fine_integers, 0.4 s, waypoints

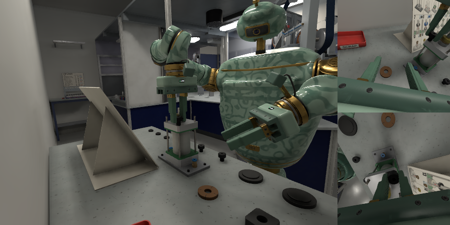R 535 -55 1014, 1 0 -100, 98 -18 1, 22. L 533 111 985, 60 -67 -44, -74 -67 0, 57. Base. Camera 893 317 1125, -64 -74 -18, -75 66 -5
53517,-5521,101364,24102,20042,115,2205,53265,11104,98508,21451,-9553,13444,5653,0,0,0

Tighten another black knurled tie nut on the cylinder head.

53518,-5524,101415,30569,7112,244,39,53231,11038,98465,21450,-9554,13448,5653,-23,7,2
